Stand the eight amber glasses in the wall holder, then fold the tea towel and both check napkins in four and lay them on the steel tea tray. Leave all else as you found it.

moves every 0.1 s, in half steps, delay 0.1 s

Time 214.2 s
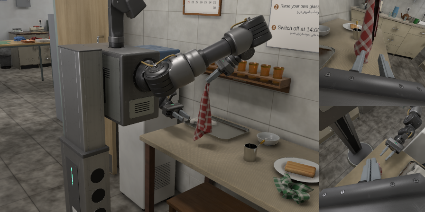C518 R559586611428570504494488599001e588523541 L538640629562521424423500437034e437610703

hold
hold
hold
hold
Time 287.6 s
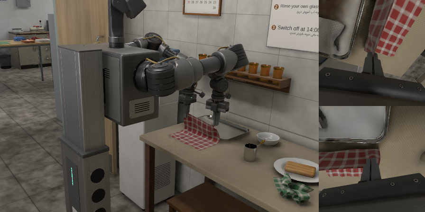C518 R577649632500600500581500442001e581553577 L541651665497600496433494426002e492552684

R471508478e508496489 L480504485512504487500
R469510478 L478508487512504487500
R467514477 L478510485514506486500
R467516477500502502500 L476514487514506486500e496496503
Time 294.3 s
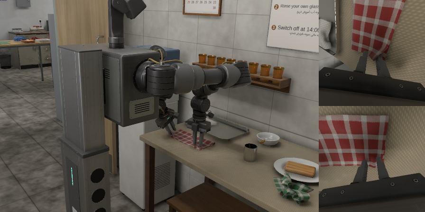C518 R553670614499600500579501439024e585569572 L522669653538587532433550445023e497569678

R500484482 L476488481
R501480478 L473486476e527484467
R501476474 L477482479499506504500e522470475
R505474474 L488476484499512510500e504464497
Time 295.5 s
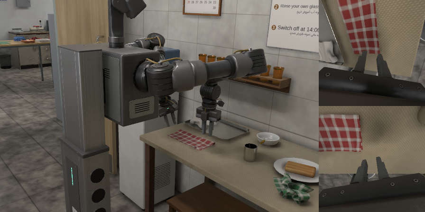C518 R563646596500600501579501439024e594551550 L521655645525595518408529475026e494552680

R545462448498504500500 L523496493499534510500
R548472444500506500500 L525498491499534510503
R550482442500508500500e513484421 L525500491501534510500
R552486440498508500500 L525502491499534508503
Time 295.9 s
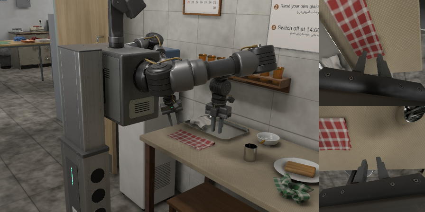C518 R571640586500600501577501437024e596548538 L526654643522597512403523495029e493552682

R552488440498508500500 L525502491499534508500
R552492442500508500500 L523500493499534510500
R554492443500508500500 L525500493501534510500
R554494441500508500500 L525500491501534508503e510494487
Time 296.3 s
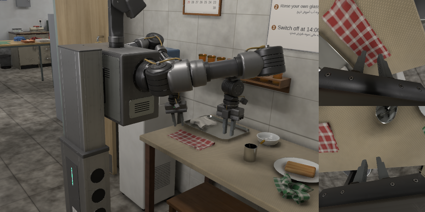C518 R582638574500600500574500432024e598546521 L531655642518598507403516520030e494552681

R554498443498508498500 L525500491499534508500e513490481
R556502445498508498506 L525500493499534510500e513490481
R557508449500508500500 L525500493499534510500e515498480
R557516451500508500504 L525500495499532510503
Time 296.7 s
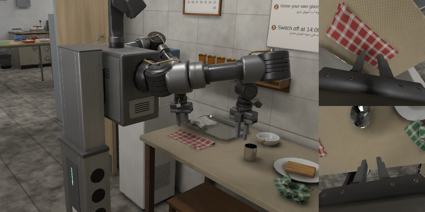C518 R595638561500600500569500428030e596548504 L537655640511599503411509546033e497551677

R557520453500506500500 L525500493499534510500
R554522459500506498500e494510469 L525500493501534508500
R549522464500506498500 L523500495501530508500
R542520469498506498500 L521500495499528508500
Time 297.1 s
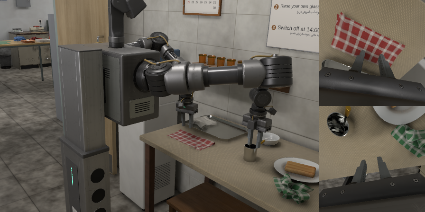C518 R605642552500600500566500425029e595551497 L542655638506600501423504563036e500550673

R534516474 L517500496499524506500
R529512482500504500503 L514500498499520506505
R520508487 L510500497499514504500
R513506490 L506500499500508502497
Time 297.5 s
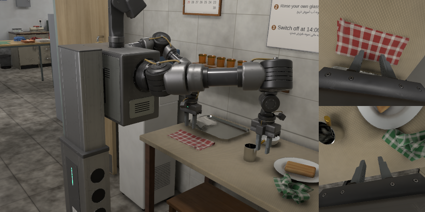C518 R613646547500600500564500423032e595553494 L545655638500600500435500576041e503550667

R507504493
L500498500500502500500
hold
hold
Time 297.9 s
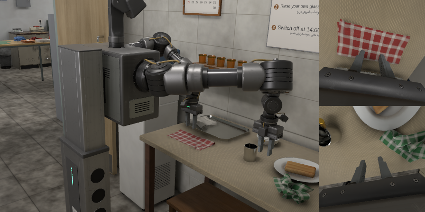C518 R614646546500600500564500423032e595554494 L546655638500600500436500577038e503550667

hold
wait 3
L500510500
L500522500
L500536500
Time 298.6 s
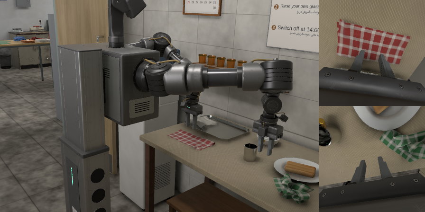C518 R613646546500600500564500423032e595554494 L546657637500600500436500577038e504552666

L500546500
L500552498502500500500
L502552498
L502542498e504544499
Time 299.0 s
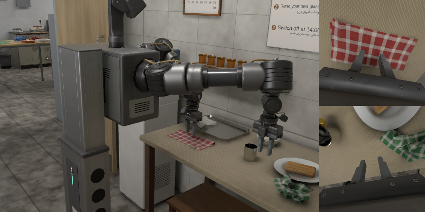C518 R613646546500600500564500423032e595554494 L546667637500600500436500577038e505560665

L500530500e501536504
Le499518504
hold
L498500500
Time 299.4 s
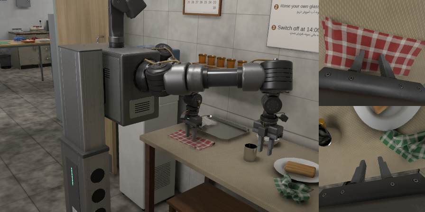C518 R613646546500600500564500423032e595553494 L546671637500600500436500577038e505565665

hold
hold
L500502500
L500504500
L500506498
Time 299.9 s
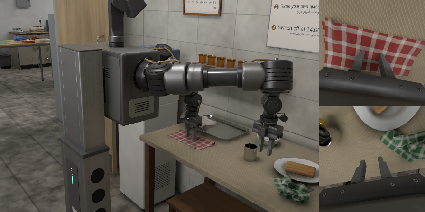C518 R613646546500600500564500423032e595553494 L546671637500600500436500577038e505565665

L500508500
L500508500
L500508500
L500508500500500500495
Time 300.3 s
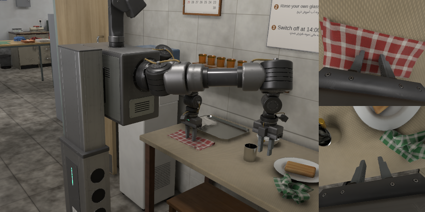C518 R613646546500600500564500423032e595553494 L546673637500600500436500577038e505566665

L498508500
L498510500
L498512502
L498510502
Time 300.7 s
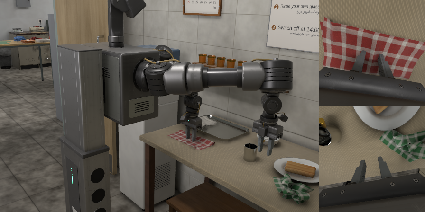C518 R613646546500600500564500423032e595553494 L546673637500600500436500577033e505567665

hold
hold
L498508502
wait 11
L498510502
hold
L498508502
hold
hold
hold
hold
hold
L498510502
hold
L498508502
hold
hold
hold
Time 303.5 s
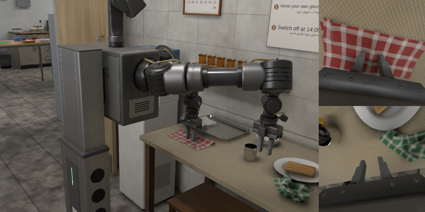C518 R613646546500600500564500423032e595553494 L546673637500600500436500577033e505567665

hold
hold
L498510502
hold
L498508502
hold
hold
hold
L498510502
hold
L498508502
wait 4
L498510502
hold
L498508502500500500494
hold
hold
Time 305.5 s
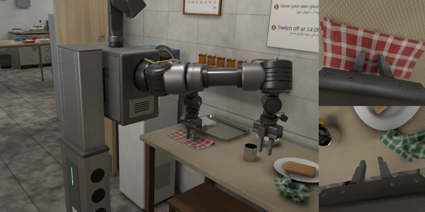C518 R613646546500600500564500423032e595553494 L546673637500600500436500577027e505567665

L498510500
L498510500500500502494
L498508500
hold
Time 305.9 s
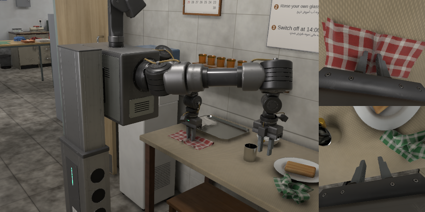C518 R613646546500600500564500423032e595553494 L546673637500600500436500577022e505567665

hold
L498510502500500500495
hold
L498508502500500500497
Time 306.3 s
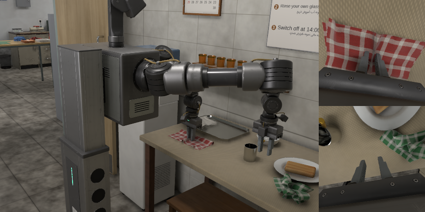C518 R613646546500600500564500423032e595553494 L546673637500600500436500577017e505567665

hold
L498508500500500500497
hold
L498510500500500500497
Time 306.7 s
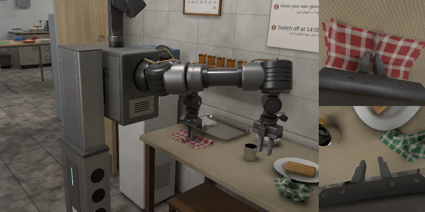C518 R613646546500600500564500423032e595553494 L546673637500600500436500577012e505567665

hold
L498508500500500502497
hold
L500508500500500500505
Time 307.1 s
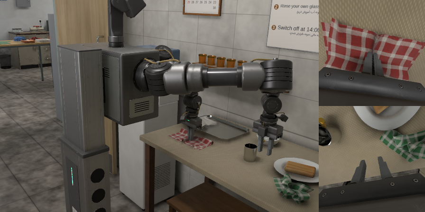C518 R613646546500600500564500423032e595553494 L546673637500600500436500577002e505567665

hold
L500510500500500500495
hold
L498508500
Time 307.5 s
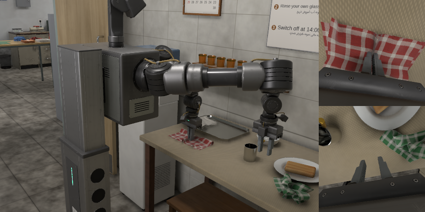C518 R613646546500600500564500423032e595553494 L546673637500600500437500577002e505567665

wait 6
L498510500
hold
hold
L500508500500498500515
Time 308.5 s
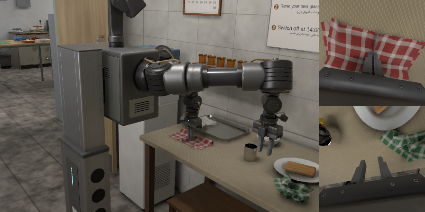C518 R613646546500600500564500423032e595553494 L546673637500600500437500577002e505567665

L500508498500498500507
hold
hold
hold
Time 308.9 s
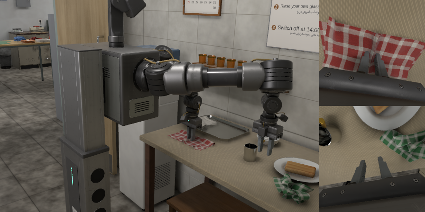C518 R613646546500600500564500423032e595553494 L546673637500600500436500577008e505567665

L498508500500502502497
hold
L498508502500500500506
hold
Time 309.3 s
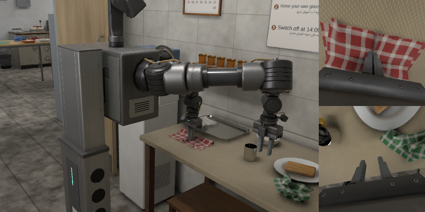C518 R613646546500600500564500423032e595553494 L546673637500600500436500577002e506567664

hold
L498508500
hold
L498508500500500500508
hold
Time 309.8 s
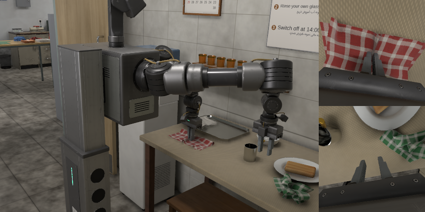C518 R613646546500600500564500423032e595553494 L546673637500600500436500577013e505567665

hold
L500508500
L500508498500500502507
hold
hold
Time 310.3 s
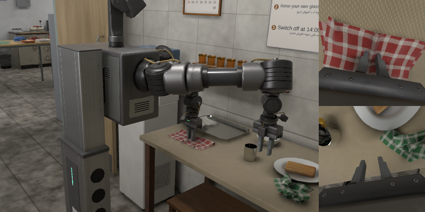C518 R613646546500600500564500423032e595553494 L546673637500600500436500577020e506567664

hold
L500506498500500500507
hold
L500508498
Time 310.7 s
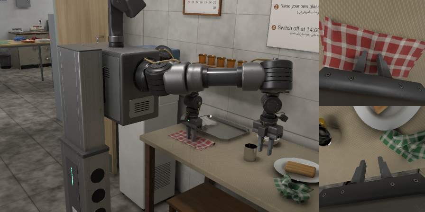C518 R613646546500600500564500423032e595553494 L547673637500600501436500577027e506567664

hold
L500506498500500500507
hold
L500508498
hold
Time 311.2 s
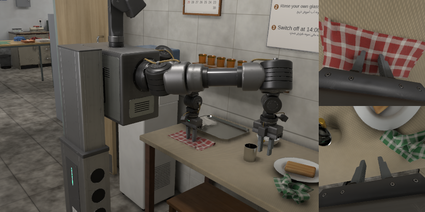C518 R613646546500600500564500423032e595553494 L547673637500600501436500577033e506567664

L500508498500500500507
hold
L500506498
hold
L500508498
hold
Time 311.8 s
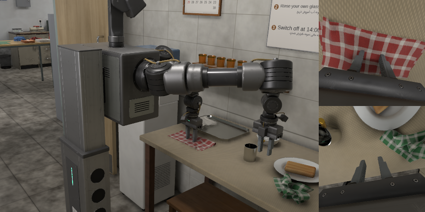C518 R613646546500600500564500423032e595553494 L547673637500600501436500577039e506567664

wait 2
L500496500
L498488500
L495478505
L488468513498500502503
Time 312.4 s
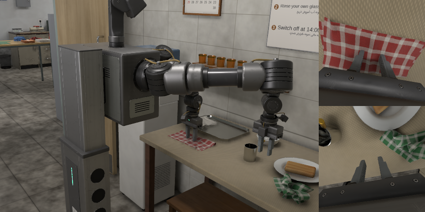C518 R614646546500600500564500423032e595553494 L546671637500600500436500577040e505565665

L476470527
L464478542500500500497
L459484549500500500500
L459488547
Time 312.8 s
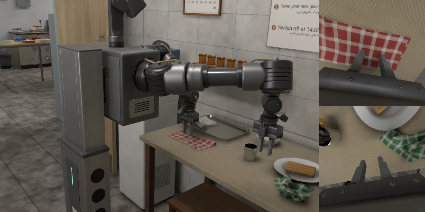C518 R613646546500600500564500423032e595553494 L541666643500600500436500577037e502561671

L462490541
L469490534
L478492525
L486496516
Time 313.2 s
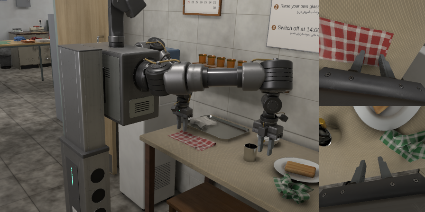C518 R613646546500600500564500423032e595553494 L534664652500600500436500577037e494558682

L493498509
L496500503
hold
hold
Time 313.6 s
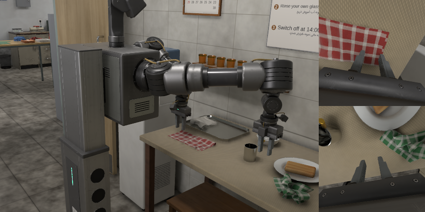C518 R613646546500600500564500423032e595553494 L533664653500600500436500577037e493558683

L500500500
L498504502
L495510507
L490518511
L488528513e495514507
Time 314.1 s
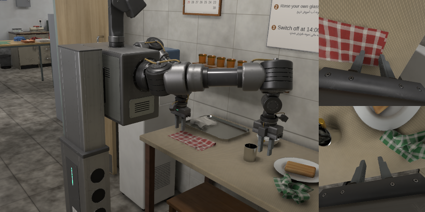C518 R613646546500600500564500423032e595553494 L532665654500600500436500577037e493558683

L490530511e497516506
L495526505e500518502
L498518502502500498500e502512502
Le502504498
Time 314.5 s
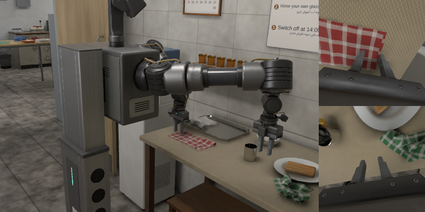C518 R613646546500600500564500423032e595553494 L530671656500600500436500577037e492563684

L500502500
hold
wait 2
L500502500
L500506500
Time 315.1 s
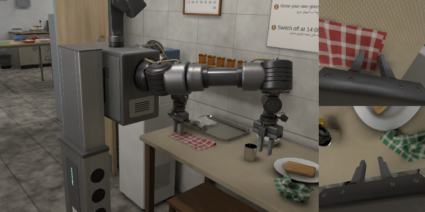C518 R613646546500600500564500423032e595553494 L531672656500600501436500577037e493563684

L500508500
L500508500
L500508500
L498508500500500500494
